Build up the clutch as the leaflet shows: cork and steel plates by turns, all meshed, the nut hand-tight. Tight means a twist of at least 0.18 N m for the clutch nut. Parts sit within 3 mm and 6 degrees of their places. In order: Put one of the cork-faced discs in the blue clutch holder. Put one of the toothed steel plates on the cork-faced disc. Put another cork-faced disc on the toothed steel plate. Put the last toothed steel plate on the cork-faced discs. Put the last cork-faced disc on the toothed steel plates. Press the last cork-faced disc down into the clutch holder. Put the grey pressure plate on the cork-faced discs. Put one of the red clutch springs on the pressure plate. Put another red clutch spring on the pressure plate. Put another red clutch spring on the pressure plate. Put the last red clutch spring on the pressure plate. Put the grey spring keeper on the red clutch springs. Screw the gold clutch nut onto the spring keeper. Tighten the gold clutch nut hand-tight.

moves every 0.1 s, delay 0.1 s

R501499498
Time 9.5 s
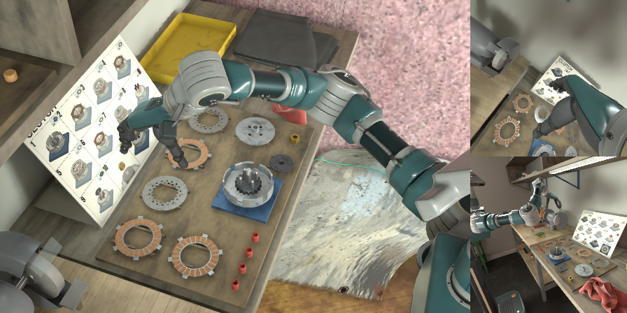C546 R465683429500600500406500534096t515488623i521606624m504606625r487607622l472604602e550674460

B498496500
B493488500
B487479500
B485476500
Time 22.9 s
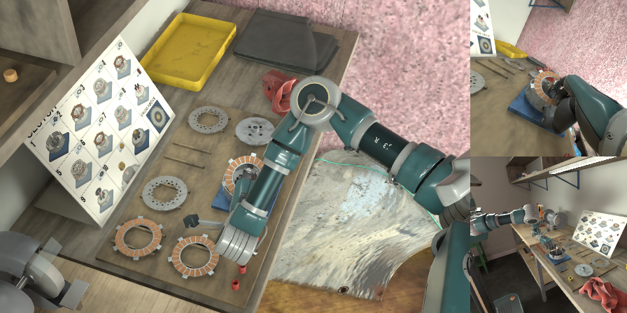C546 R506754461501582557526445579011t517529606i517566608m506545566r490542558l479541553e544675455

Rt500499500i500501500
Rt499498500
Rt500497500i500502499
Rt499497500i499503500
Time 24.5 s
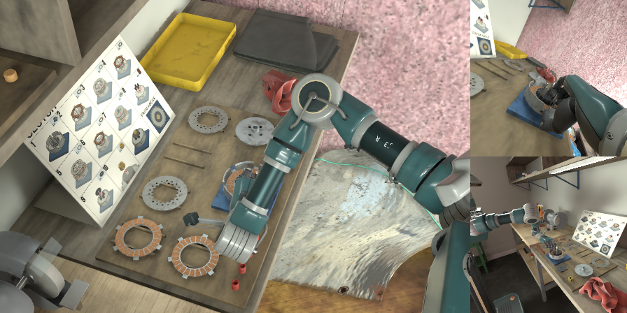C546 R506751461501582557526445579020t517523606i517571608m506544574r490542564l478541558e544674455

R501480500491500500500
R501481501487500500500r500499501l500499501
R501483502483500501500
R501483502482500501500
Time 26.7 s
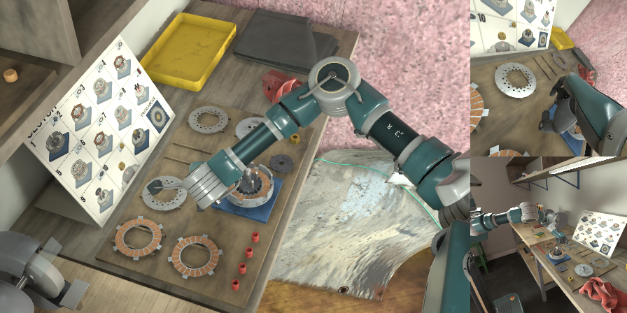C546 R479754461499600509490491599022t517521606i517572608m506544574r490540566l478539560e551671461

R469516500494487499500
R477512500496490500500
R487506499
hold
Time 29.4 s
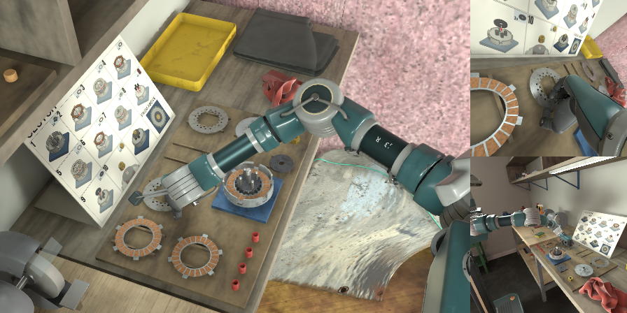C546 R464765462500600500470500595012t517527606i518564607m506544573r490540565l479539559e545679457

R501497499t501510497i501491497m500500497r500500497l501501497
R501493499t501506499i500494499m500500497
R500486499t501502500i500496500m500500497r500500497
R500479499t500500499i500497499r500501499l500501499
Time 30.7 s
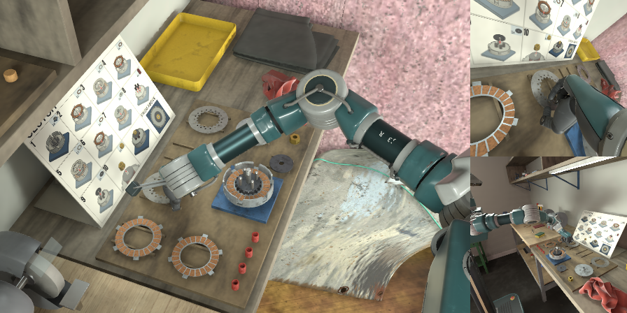C546 R464757462500600500470500595009t517529605i518562608m506544568r490541561l479540555e546675457

R515471500500496505500
R526469500500493508500
R539472502500491510500
R547479501499490511500
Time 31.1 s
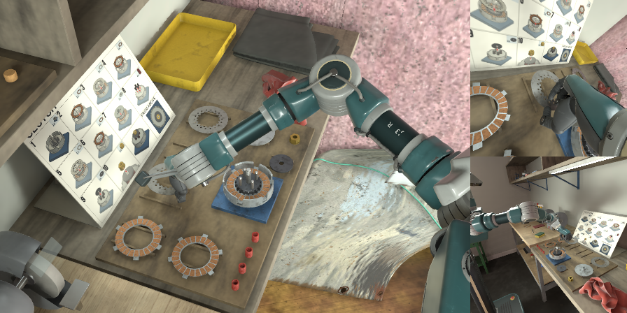C546 R469748462494600500465498594009t517529605i518562608m506544568r490541561l479540555e555668464

R551485500499489511500e569504533
R552485500499489511500e573513528
R552485500500490511500e576518522
R552485501499490511500e581519515
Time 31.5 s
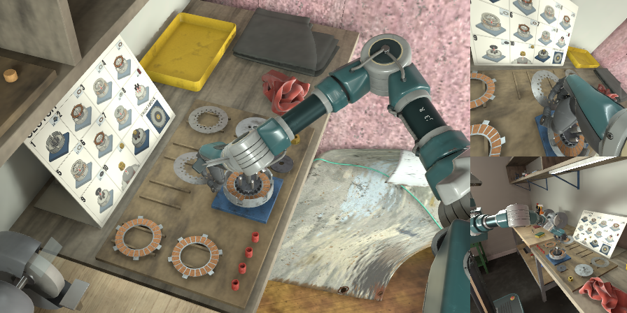C546 R488740463479598497453493588009t518529605i518562608m506544568r490541561l479540555e581668477

R551487500499489511500
R550491500499489511500
R544503500500490511500
R535516501500492510500
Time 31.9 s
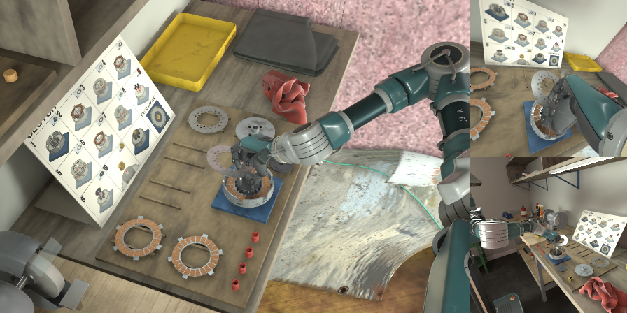C546 R508735464465593492442485580009t518529605i518562608m506544568r490541561l479540555e614677481

R521523500500495506500
R509522499
R502514498
hold
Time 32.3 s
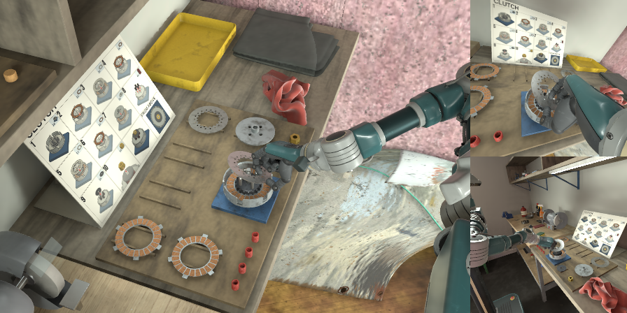C546 R518742465457590489438479575009t518529605i518562608m506544568r490541561l479540555e629684477

hold
hold
hold
hold
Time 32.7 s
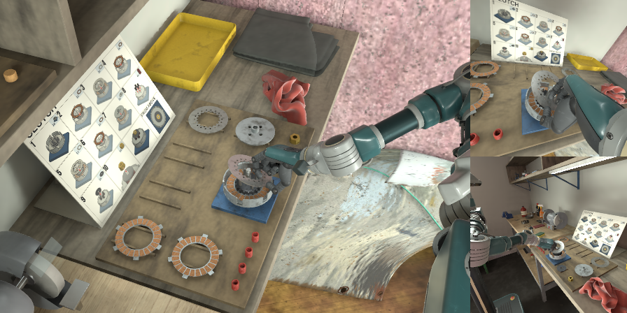C546 R518744464457590489438479575009t518529605i518562608m506544568r490541561l479540555e629684478

hold
R500498499t501500501i501496498m500500501r500500501l500500501
Re504505499
Re505509498
Re507514498
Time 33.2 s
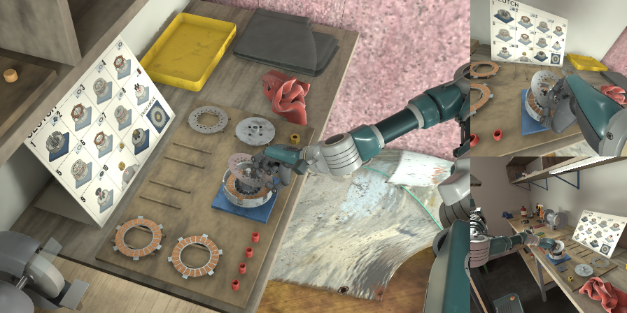C546 R517744465457590489438479576009t519529606i518562608m506544569r491541562l479540556e630685477

Re507517498
Re508520497
R500498499e507521498
Re506521498
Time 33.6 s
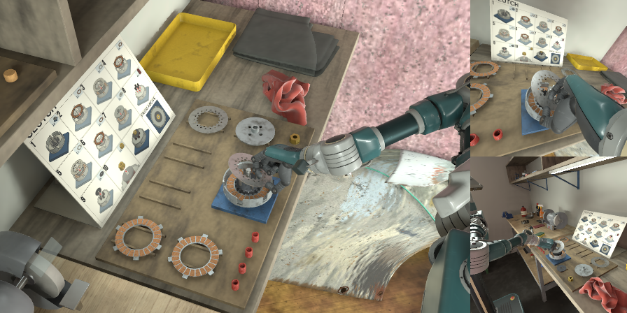C546 R518744465457590489438479576009t519529606i518562608m506544569r490541562l479540556e631691477

Re506520498
Re505519498
Re504518498
R500500498e504517499
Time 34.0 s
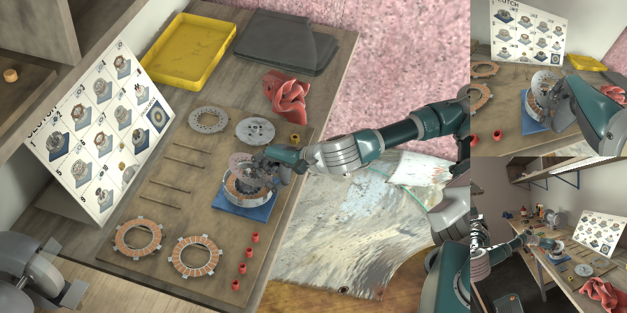C546 R517743465457590489438479576009t519529606i518562608m506544569r490541562l479540556e633698476

Re503516499
R500500499e502511500
Re503506500
hold
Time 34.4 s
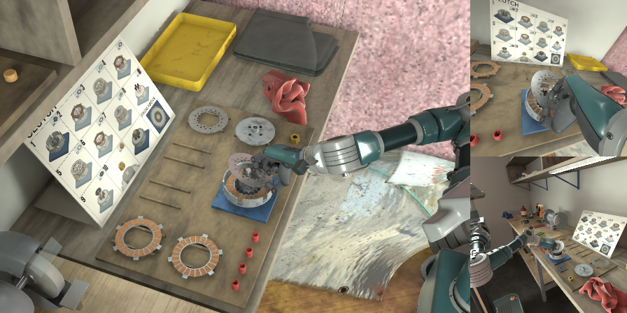C546 R517744465457590489438479576009t519529606i518562608m506544569r490541562l479540556e633704476

hold
hold
R501501499500499501500
R501507501499499503500
R501513502498499505500
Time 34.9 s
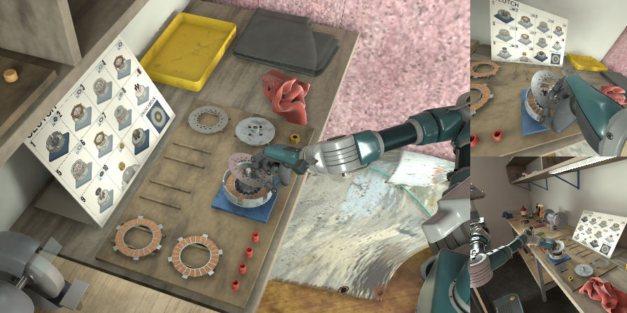C546 R517744465457590489438479575009t519529606i518562608m506544569r490541562l479540556e633704476

R501515502498499504500
R501512500
R501506498
hold
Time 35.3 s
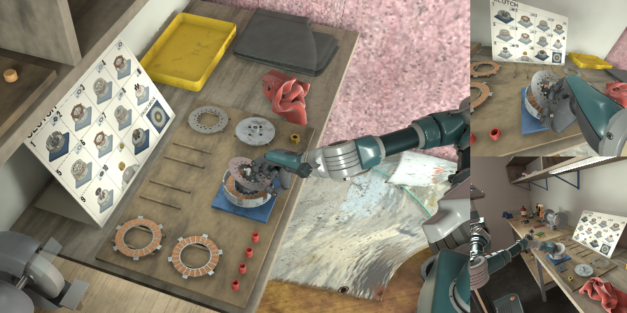C546 R517749466453587486437478575009t519529607i518562608m506544569r490541562l479540556e636706475

hold
R500500499
hold
Ri500499499
Ri500501500
Rt500499500
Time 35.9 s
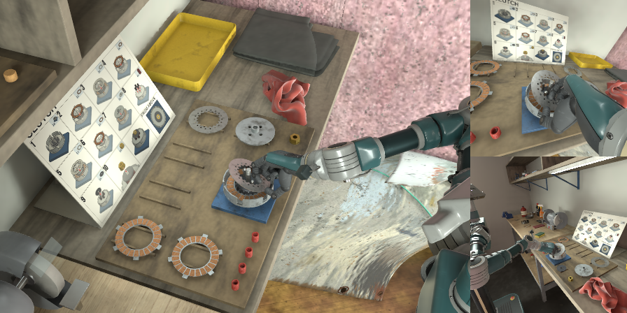C546 R517750465453587486437478575009t519529607i518562608m506544569r490541562l479540556e635706475

Rt500498500i500502500
Rt500497501i500503500
Rt500496500i500504500
R501500499t499495500i499509500m500500502r500500502l500500501
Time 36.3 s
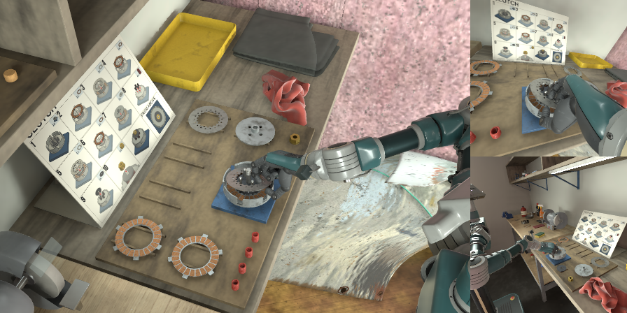C546 R517750465453587486437478575011t519527607i518563608m506544569r490541562l479540556e635706475

Rt498497499i498509499m500500503l500500502
Ri498508499m500500504l500499502
Rt499500500r499500502l500499502
hold
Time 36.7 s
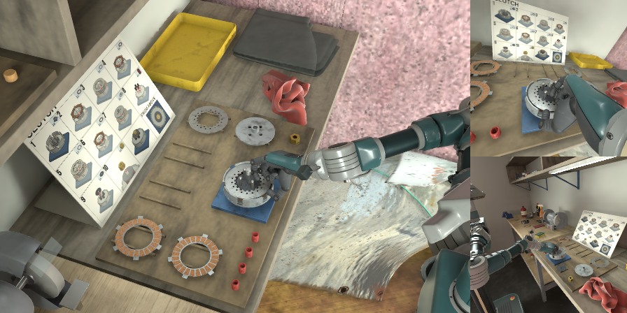C546 R517750465453587487437478575020t517523606i517572607m506544572r491541564l479540558e636706475

R500499500i499501500m500500501
R500498500i499500501r500499501
R500497499l501500501
R501494499i499499501
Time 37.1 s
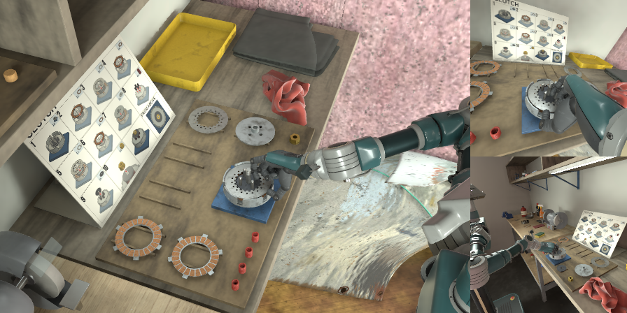C546 R517749466453587487437478575020t517523606i517573607m506544574r490540566l478539559e636706475

R501488499
R500483498501500499500i500498500
R499481498502500496500
R498481498503500492500
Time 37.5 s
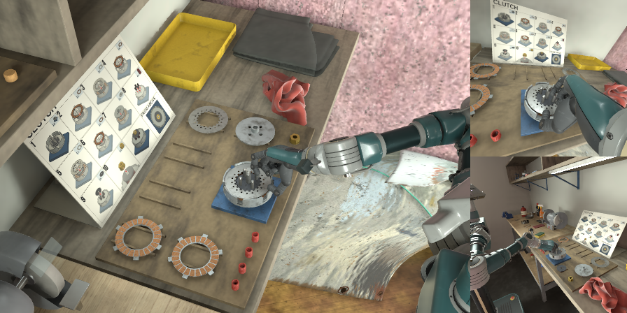C546 R517745466454588487437478575020t517523607i517572608m506544574r490540566l479539560e636706475

R498481498503500488500i500499500
R498482498504500485500
R498482498504500484500
R499486498504500487500
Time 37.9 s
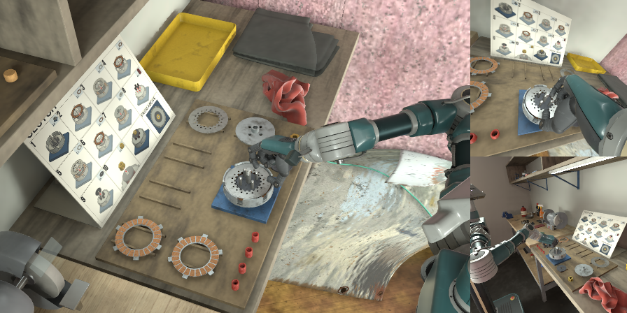C546 R517738466470595491434486574019t517523606i517571608m506544574r490540566l479539560e629702478

R500492498
hold
R501499499
hold
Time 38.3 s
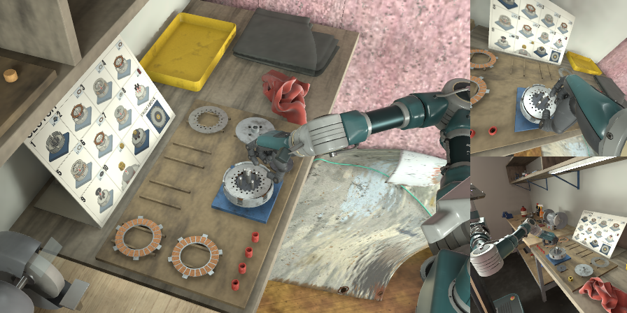C546 R517735466478597494433489574019t517523606i517571608m506544574r490540566l479539560e623698479

hold
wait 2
R495506504501500495500t499495500i499506500
R490512510502500490500t498489505i498511505
R484519516503499486500t498485512i498516513
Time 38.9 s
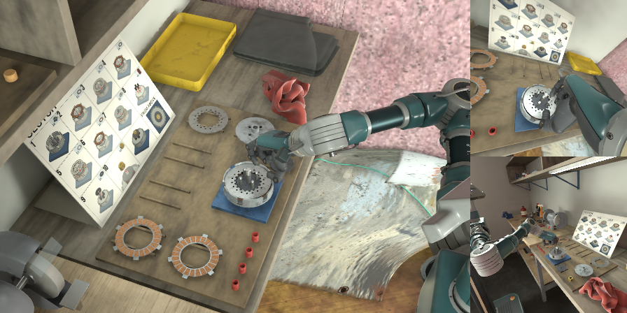C546 R517736466479598494433490574020t517522607i517572608m506544574r490540566l479539560e622697479

R484521518503499485500t499488513i499512513e467493503
R489520513503500488500t499493509i500507508
R494517505502500492500t499498504
R499512500502500496500
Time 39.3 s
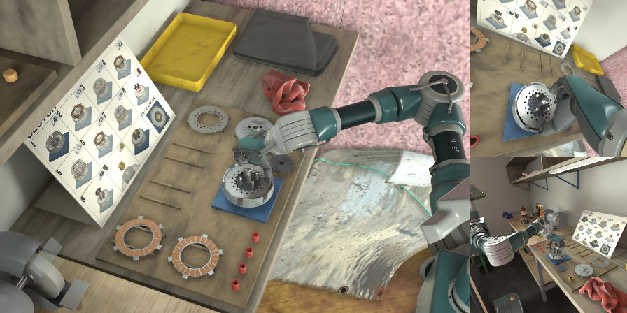C546 R511744473499600498432501573044t515507620i515588622m506544574r490540566l479539560e609694481

R501509499t501500500
R501506499t501498500
R500503499500501501500
R501501498500504500500
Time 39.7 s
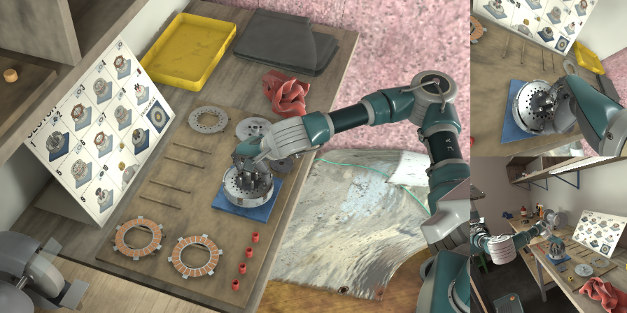C546 R511748473502600499432502573045t515506621i515588622m506544574r490540566l479539560e607694481

R501501498500507500500t499499501
R501501498500509500500t498499501
R502501498500510500500t498500500
R502502498500510500500i500500501
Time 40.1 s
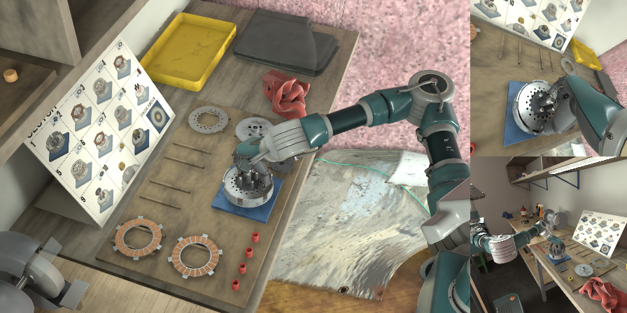C546 R511748473501600499438502578046t514505622i515588622m506544574r490540566l479539560e605694481

R502502497500509500500
R502502497500509499500i500499501
R502502498500510499500
R502502499500510499500
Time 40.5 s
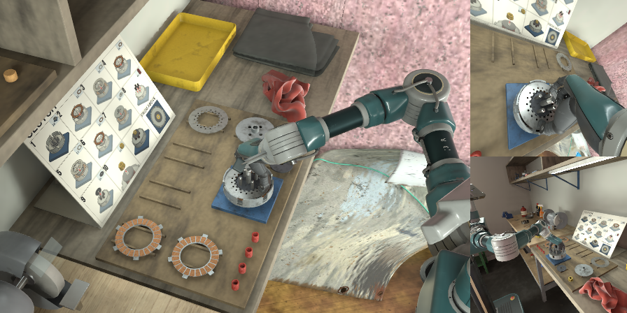C546 R511748473501600499448501585046t512506621i515590623m506544574r490540566l479539560e602693481

R502502498500509499500t501501499
R502498498499506499500i499498500
R502494499t500502499
R501487499t500501500
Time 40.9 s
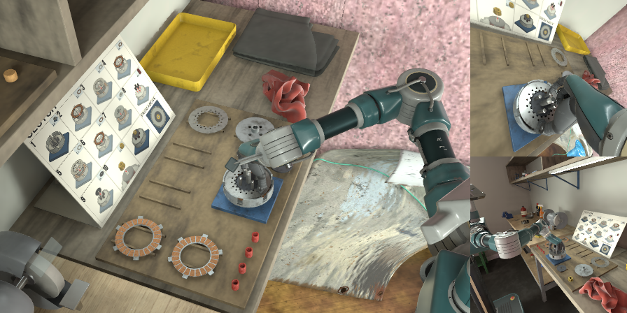C546 R511748472501600499458501591045t513506620i515589623m506544574r490540566l479539560e599692480

R501481498500501500500t501499501i500500499
R500478498
R500479499i500501500
R500486499
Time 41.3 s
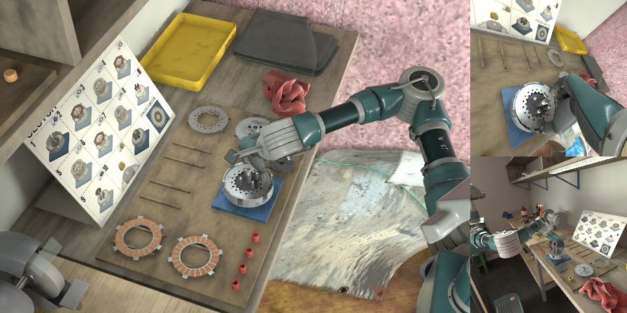C546 R512741472501600498459502591045t514506621i515587622m506544574r490540566l479539560e599690480

hold
hold
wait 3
Rt501499500
hold
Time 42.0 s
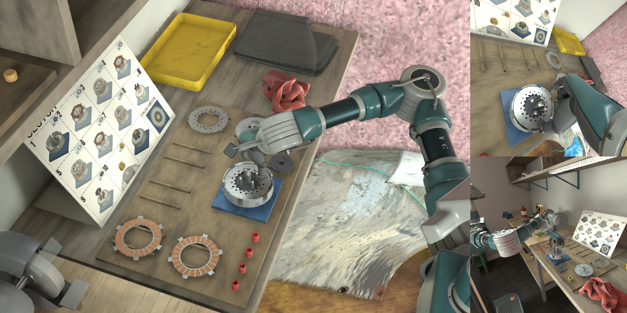C546 R512739472502600498459502591045t514506621i515588623m506544574r490540566l479539560e599690480

hold
R500507498501500500500
R500516498502500499500
R500521498502500499500
R501518499e499501500
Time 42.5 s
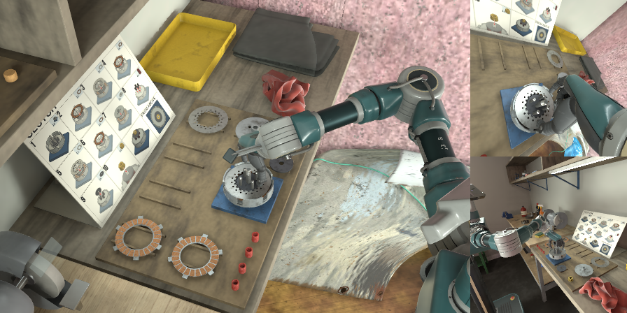C546 R511743472503600500459501591046t515505621i515588623m506544574r490540566l479539560e598691480

R501513499501500500500e499502500
R501508499e500501500
R501506498
R501503499
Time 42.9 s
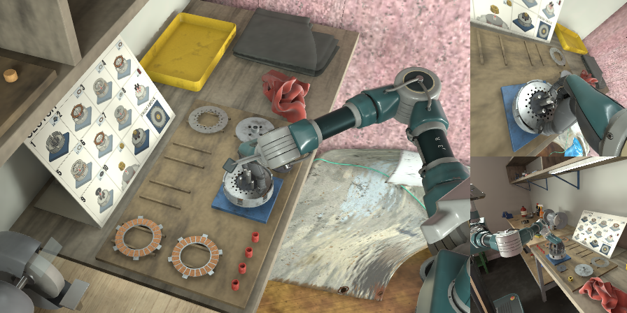C546 R511748472503600501459500591046t515505621i515588623m506544574r490540566l479539560e598691480

R501502498500503500500
R502502498500507500500
R502502498500509500500t501500500
R502502498500510499500i500499500
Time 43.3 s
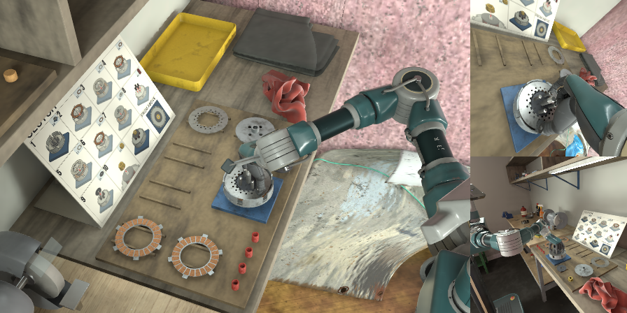C546 R511748472502600501464500593046t514505621i515589623m506544574r490540566l479539560e597691480

R502502497500510499500t501500500
R502502497500510499500
R502502498500510500500
R502501498499509500500t500501500
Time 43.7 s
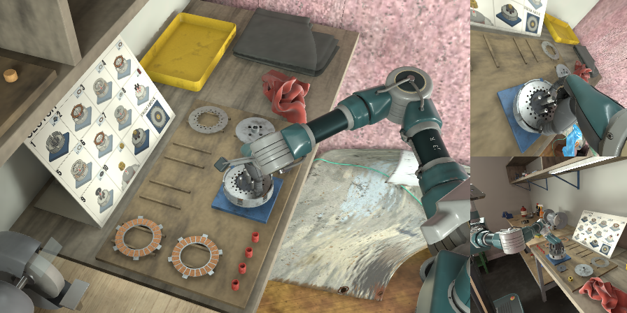C546 R512748472502600501477499597046t515505621i515589622m506544574r490540566l479539560e593691480

R502498499499506499500
R500492499t499501500
R500485498
R500480498t500499500
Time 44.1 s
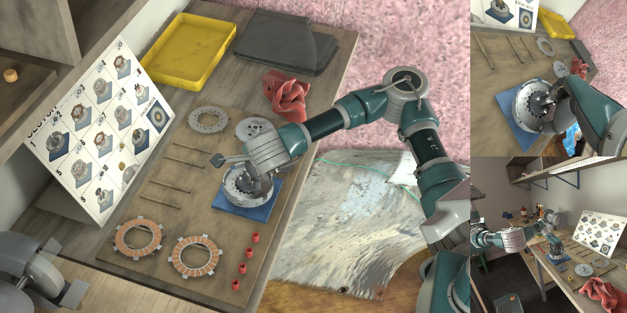C546 R512747472503600500483501599045t515506621i515588623m506544574r490540566l479539560e591690479

R501478498
R501480499
R500486499t499500501
hold
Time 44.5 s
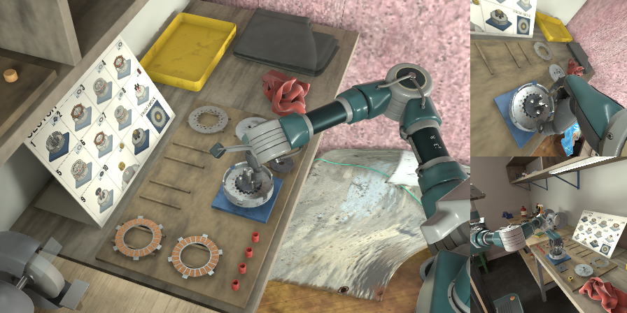C546 R512739472503600500483501599046t515505621i515588623m506544574r490540566l479539560e592688479

Rt500501500
Rt501500500
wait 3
R498496492500498500500t500503496i500495492
R494494483500496501500t501509488i501489485
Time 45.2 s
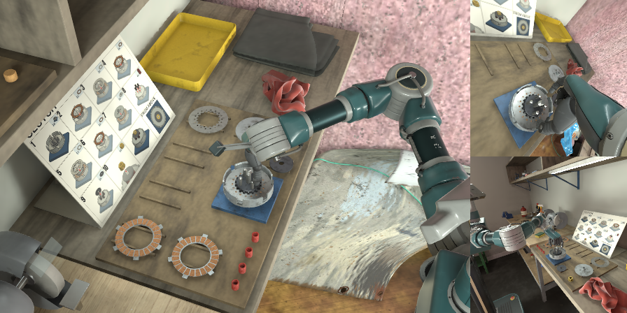C546 R512739472503600500483501599046t515505622i515588623m506544574r490540566l479539560e591688479

R487500470500492501500t501512485i501489486
R483509461500490501500t501510491i501496496e478495495
R480515454500487500500t500506499i501496499m500500499r500500499l500500499
R479516451500487501500t500500498i500498499m500500501r500501500l500500499
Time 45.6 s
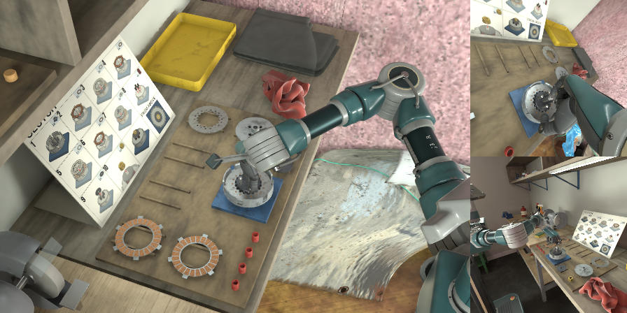C546 R508739462502600500474501597028t516517608i516576608m506544574r490540566l479539560e585686477

R479517449500486501500t500501498i500499498r500501500l500500499
R479517449500486501500t500499497i500500499m500500501r500500501l500500501
R479517450499486501500t500502499i501496498m500500499r500499500l500500501
R478517451499487501500t500501500i500500499m500500499
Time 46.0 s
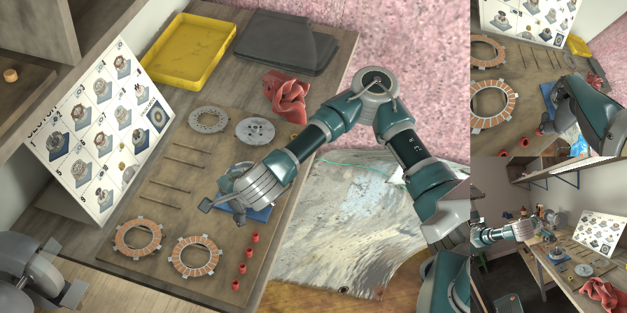C546 R499746442502600501456500590026t516518607i516575608m506544575r490541566l479539559e571686473

R480516453499487501500i500501500e467503482
R481514456500488501500
R485511465500490501500r500501500
R489508474499493501500
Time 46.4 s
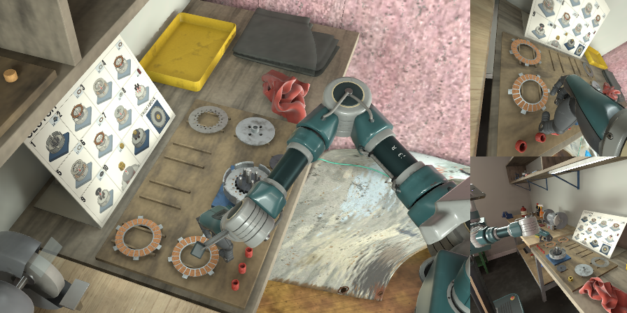C546 R490753423501600501441500581025t516520607i517574607m506544574r490540566l478539560e557687465

R495504486499496501500
R499501494
hold
hold
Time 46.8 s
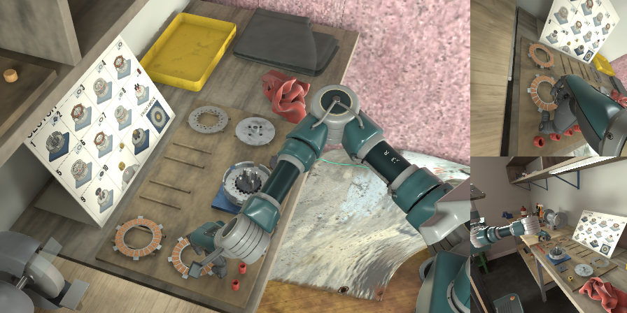C546 R487755417500600500436500576025t516520607i517575607m506544574r490540566l478539560e553688462

hold
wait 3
R501510499
R501520499
R502524500
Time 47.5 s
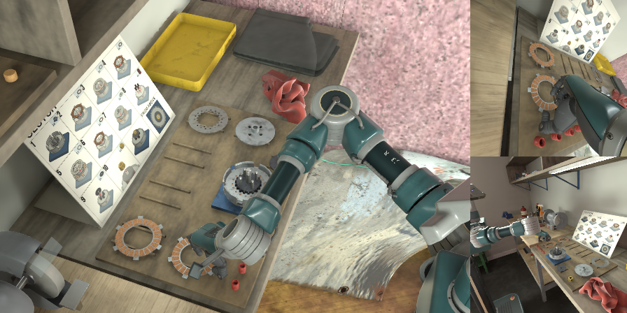C546 R488758417500600500436500577025t516520607i517575607m506544574r490541566l478539560e553689462

R502519500501499500500
R502511499
R501504498
hold
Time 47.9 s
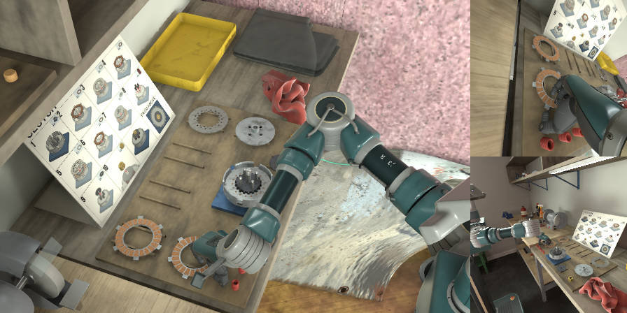C546 R488764417500600500435500576025t516520607i517575607m506544574r490541566l478539560e552693462

hold
Rt501502499i500497500
Rt501504499i500495500
hold
Ri500495500
Rt500503500i500495500
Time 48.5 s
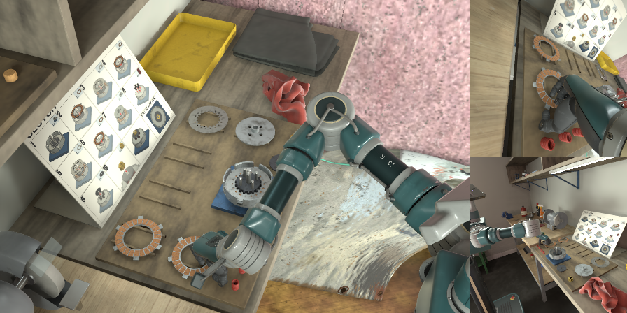C546 R488764417500600500435500576020t517523606i517571607m506544574r490541566l478539560e552693462

hold
Rt500503500i500495500
Rt501503500i501495500
Rt500499500i500499500
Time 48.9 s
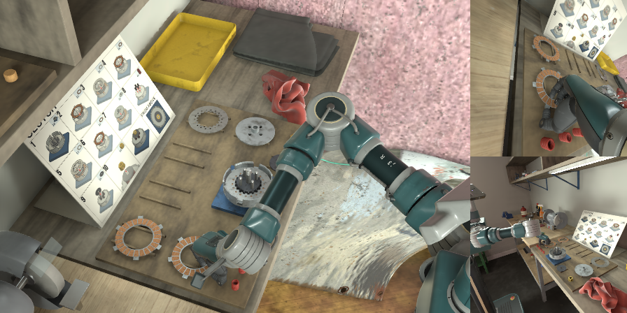C546 R488764417500600500435500576014t517525606i517566608m506544574r490541566l478539560e552693462

Rt500501499i500499499m500500499r500500499l500500499
Rt500504498i500497497m500500497r500500497l501500497
Rt500506498i501495497
Rm500500497r500500497
Rt501506498i501493498m500500497r500500497l501501497
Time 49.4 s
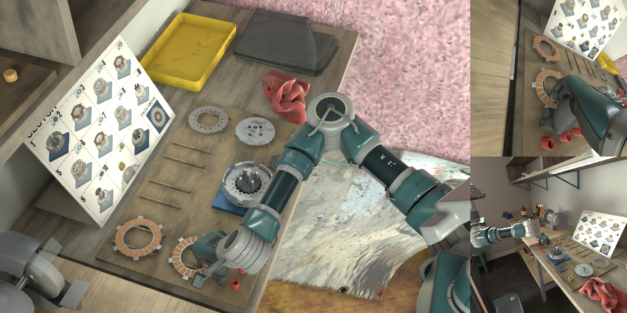C546 R488764417500600500435500576012t517527606i518564607m506544571r490540564l479539558e552693462

R500498500m500500497
R500494500m500500497r500500497
R499489500i501495498m500500497r500500497l500500498
R499482500t500503498i501497499m500500497l500500498
